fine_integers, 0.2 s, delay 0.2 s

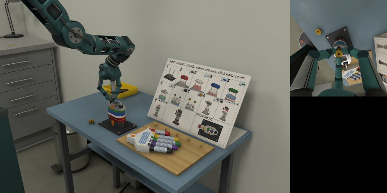R 477 -104 133, -1 0 -100, 21 -98 0, 17, tips 0 -16 151, 15 9 151, -15 9 152. Base. Camera -506 -655 590, 86 34 -38, 37 -93 -1
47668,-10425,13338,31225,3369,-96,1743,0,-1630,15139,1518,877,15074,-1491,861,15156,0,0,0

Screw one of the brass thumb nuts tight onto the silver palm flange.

47664,-10522,13405,29434,-11007,-2,250,0,244,14077,-781,-423,13584,936,-597,13493,2,0,-4
